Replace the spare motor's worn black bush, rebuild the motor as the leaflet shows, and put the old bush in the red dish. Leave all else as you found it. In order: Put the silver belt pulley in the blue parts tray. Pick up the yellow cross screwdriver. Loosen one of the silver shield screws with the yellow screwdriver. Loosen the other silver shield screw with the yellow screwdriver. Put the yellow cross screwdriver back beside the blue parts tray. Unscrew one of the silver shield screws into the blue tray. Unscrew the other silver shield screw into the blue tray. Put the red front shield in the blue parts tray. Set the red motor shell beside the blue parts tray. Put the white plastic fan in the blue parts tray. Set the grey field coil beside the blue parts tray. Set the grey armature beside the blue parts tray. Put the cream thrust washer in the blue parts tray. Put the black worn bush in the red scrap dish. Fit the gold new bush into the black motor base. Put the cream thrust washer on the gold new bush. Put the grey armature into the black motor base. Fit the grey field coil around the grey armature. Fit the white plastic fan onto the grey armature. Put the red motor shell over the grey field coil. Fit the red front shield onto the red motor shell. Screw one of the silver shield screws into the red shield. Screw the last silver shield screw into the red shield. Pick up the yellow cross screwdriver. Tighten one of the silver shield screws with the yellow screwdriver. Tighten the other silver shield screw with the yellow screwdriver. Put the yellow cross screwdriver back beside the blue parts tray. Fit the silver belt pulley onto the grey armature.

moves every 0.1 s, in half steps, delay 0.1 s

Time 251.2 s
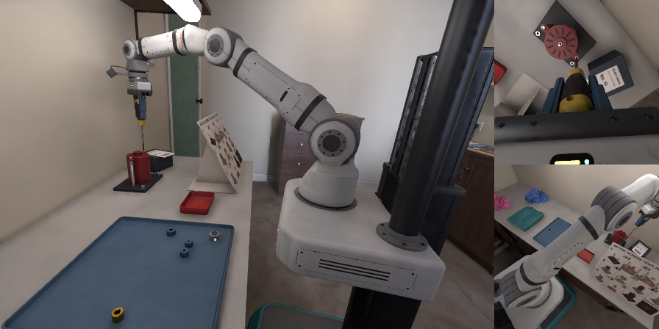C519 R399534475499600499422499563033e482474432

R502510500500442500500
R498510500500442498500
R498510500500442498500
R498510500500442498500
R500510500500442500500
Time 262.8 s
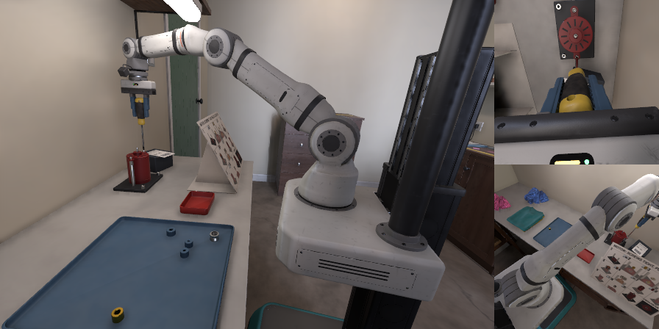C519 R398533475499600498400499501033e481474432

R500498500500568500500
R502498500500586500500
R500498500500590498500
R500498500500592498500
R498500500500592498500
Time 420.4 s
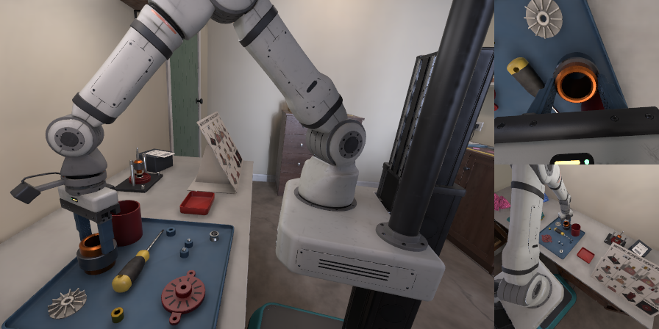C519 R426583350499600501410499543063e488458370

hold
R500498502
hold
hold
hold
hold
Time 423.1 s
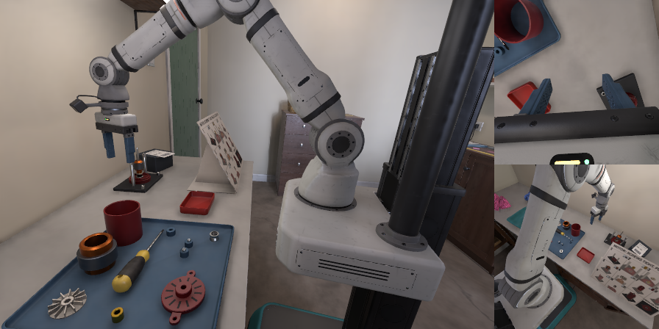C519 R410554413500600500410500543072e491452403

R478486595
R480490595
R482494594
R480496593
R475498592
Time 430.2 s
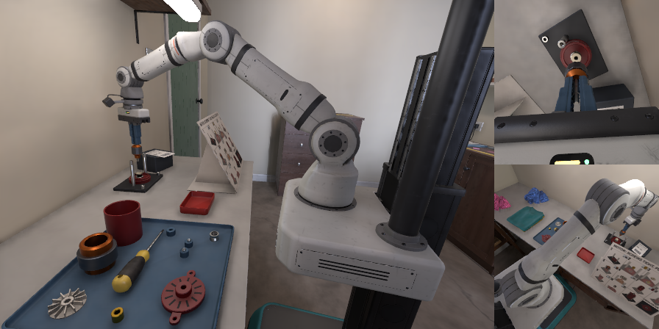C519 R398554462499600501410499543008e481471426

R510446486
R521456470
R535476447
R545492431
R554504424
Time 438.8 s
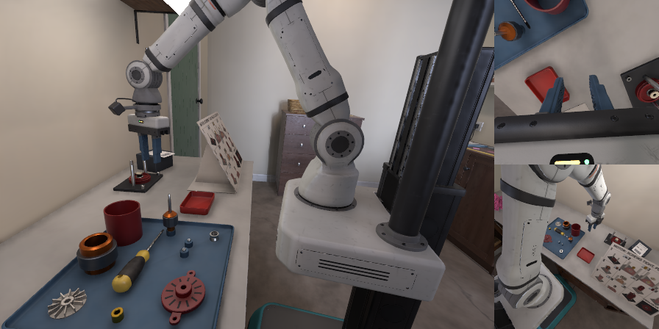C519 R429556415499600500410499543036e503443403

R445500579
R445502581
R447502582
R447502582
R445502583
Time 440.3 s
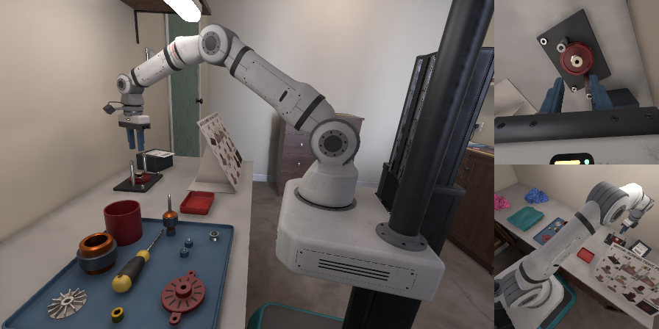C519 R398565462499600500410499543036e478475427

R502548500
R500546500
R500544500
R500540500
R502532500
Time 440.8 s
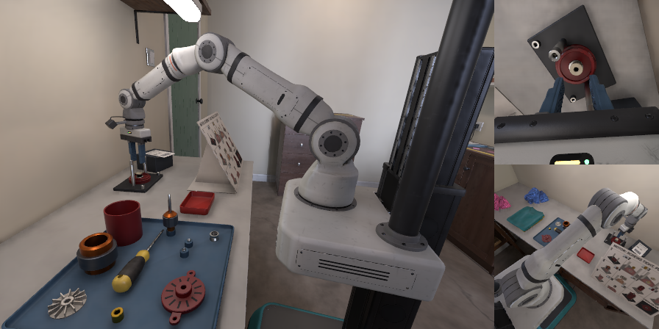C519 R398577462499600501410499543036e476480428

R500520500
R500510500
R500504500
hold
hold
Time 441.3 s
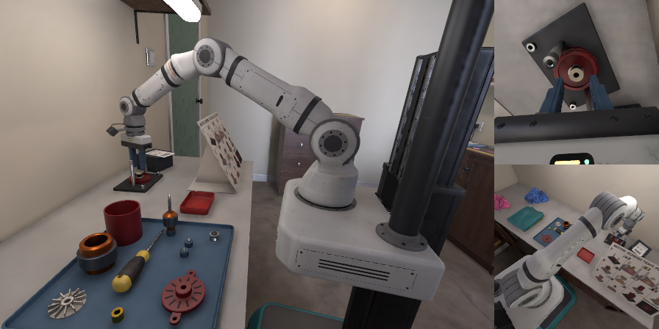C519 R398581462499600501410499543036e475481428

hold
R500502500
R500506500
R502510500
R502510500
R500512500
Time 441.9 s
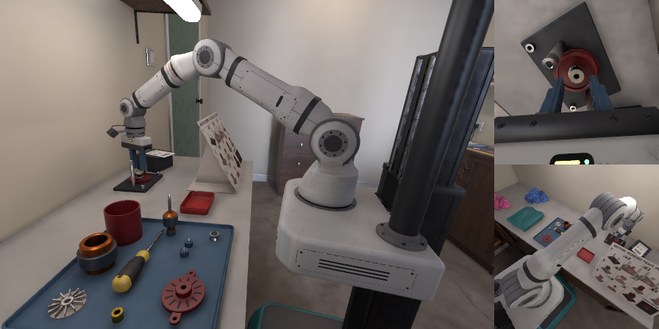C519 R398582462499600501410499543036e475482429

R500512500
R500512500
R500512498
R500512498
R500512500
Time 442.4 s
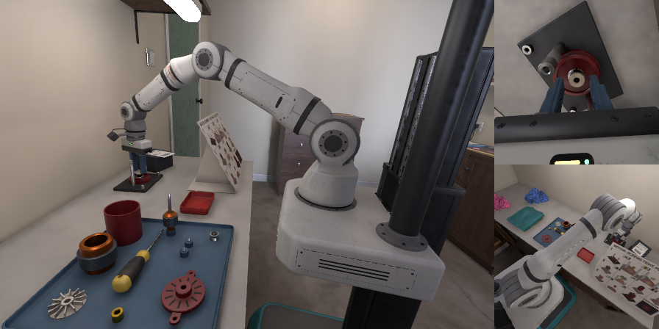C519 R398586462499600501410499543036e474484429

R500508500
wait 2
R500498500
hold
R500498500500500500496
hold
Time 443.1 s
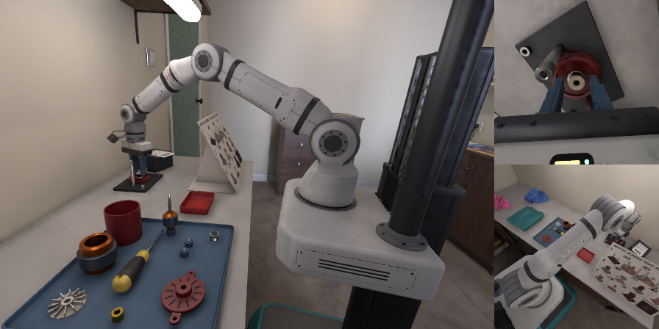C519 R398587462499600501410499543036e474484429

hold
R500500500500500500496
hold
R500500500500500500496
hold
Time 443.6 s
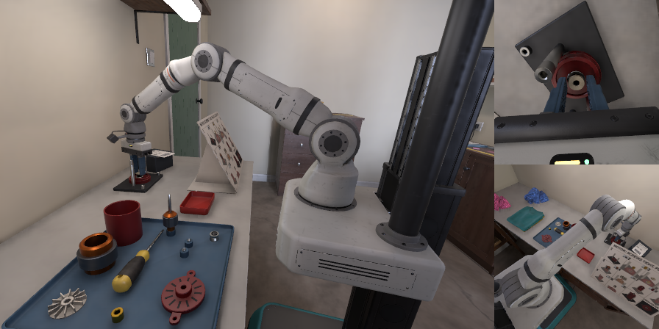C519 R398587462499600501410499543024e474484429

R502500500500500500496
hold
R500498500500500500496
hold
R500500500
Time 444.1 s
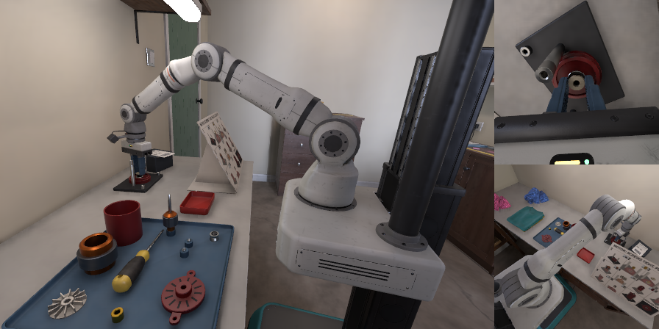C519 R398587462499600501410499543023e474484429

hold
hold
R500494500
R502490502
R502486502
R500484500
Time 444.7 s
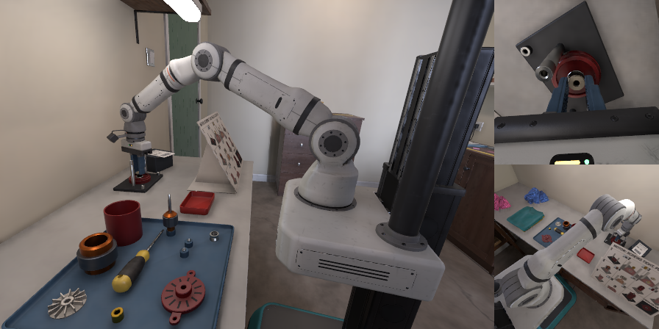C519 R398586462499600501410499543023e474483429

R500478500
R502472500
R502474500
R500480498
hold
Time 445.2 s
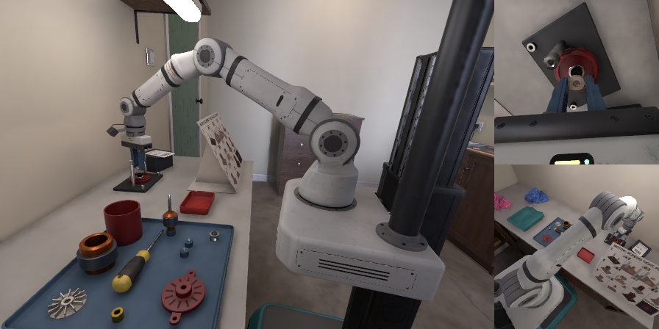C519 R398580462499600501410499543023e475481428

hold
hold
hold
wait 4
R502488500
R502474500
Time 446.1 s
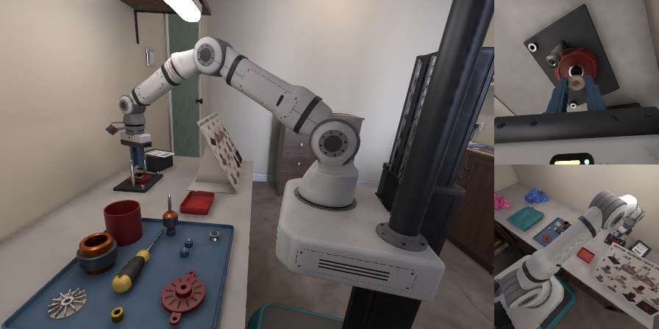C519 R398579462499600501410499543023e476480428

R500458500
R498446498
R499432496
R505424491
R522434472
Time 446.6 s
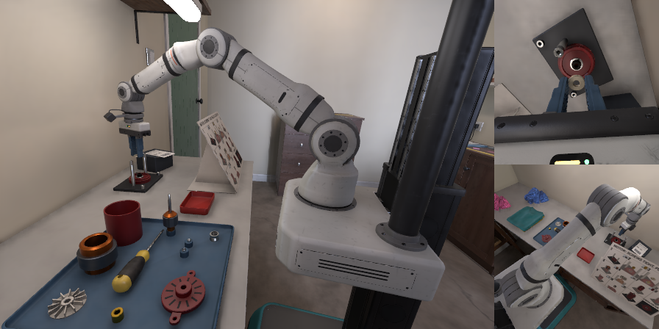C519 R398564461499600501410499543023e479474426

R538454449
R549474431
R554486426
R556496425
R556496425
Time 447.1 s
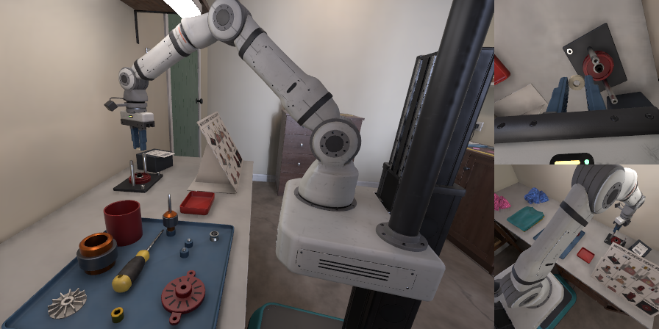C519 R410558445499600501410499543023e489458417

R556498423
R553500422
R554500424
R554498424
R558498425
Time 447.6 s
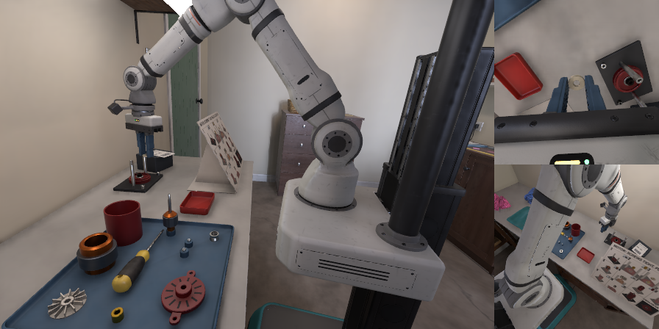C519 R424558426499600501410499543023e499447407

R560498427
R563502428
R565504430
R565504430
R563500430
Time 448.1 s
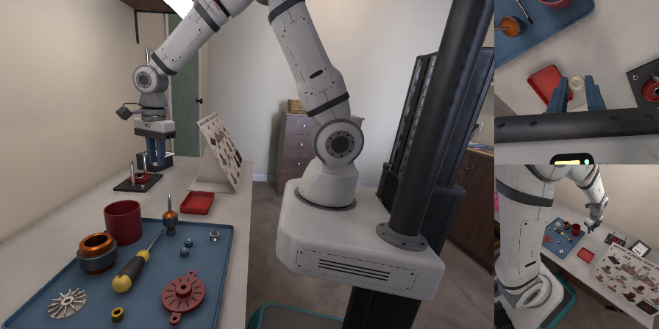C519 R440558408499600501410499543023e510439399

R563500432
R565502432
R563502432
R561504433
R561502431
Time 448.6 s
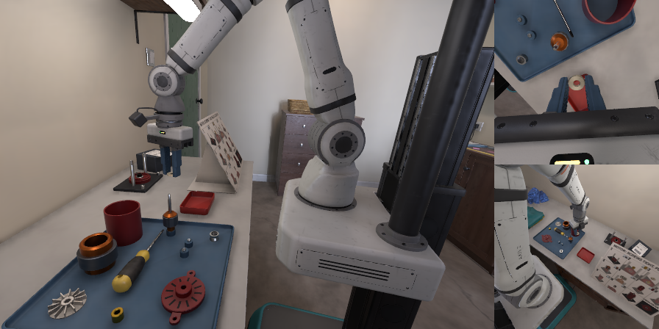C519 R456559390499600501410498543023e522434392

R563502430
R563502430
R563504432
R561510433
R559520433
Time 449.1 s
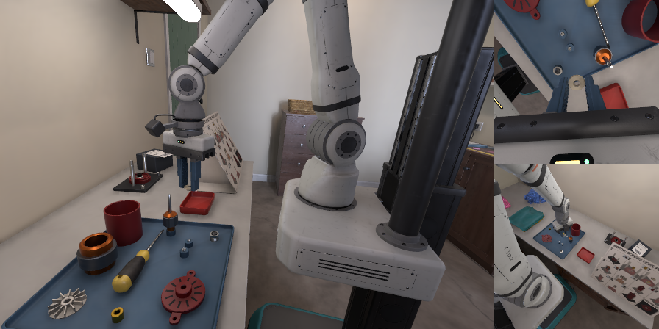C519 R472560373499600501410498543023e531431387

R549544445
R536568461
R524580476
R517578483
R514568487
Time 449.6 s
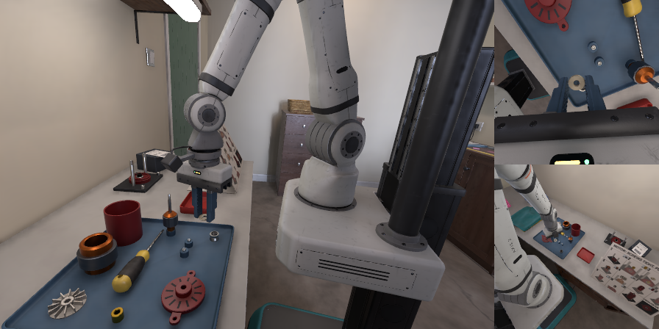C519 R481576363499600501410499543023e522435379

R508562490
R507554493
R505548495
R504544497
R502540500
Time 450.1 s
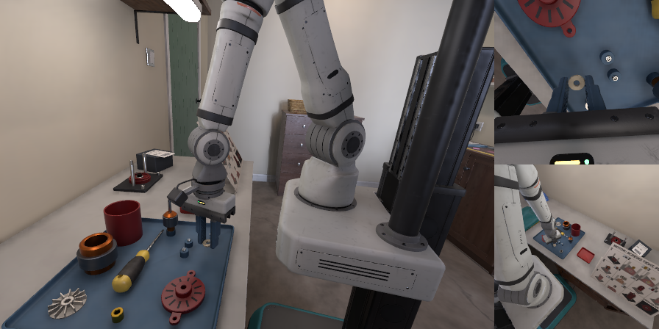C519 R482590362499600501410499543023e509442372

R500530500
R500520500
hold
hold
R500500502
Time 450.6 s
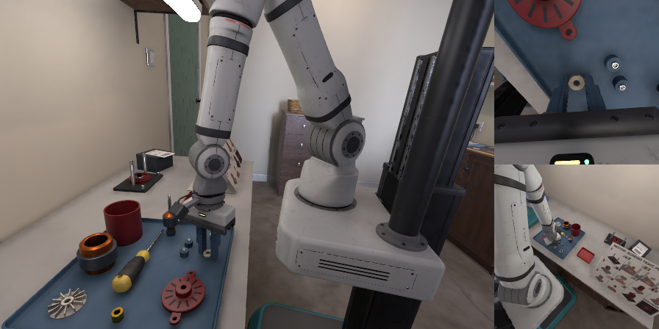C519 R482594362499600501410499543023e505445370

hold
hold
hold
R502504500
R500506500
R500506500
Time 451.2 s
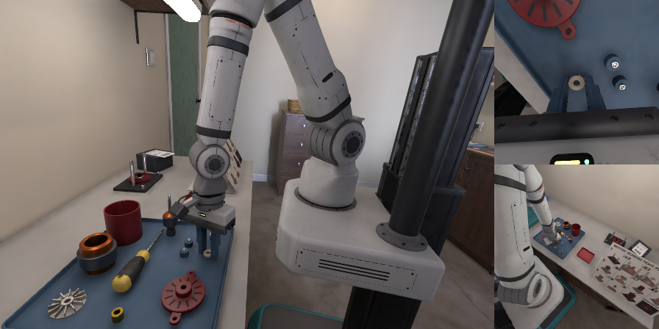C519 R483595362499600501410499543023e504446370

R500506500
R502506500
R502506500
R500500500
hold
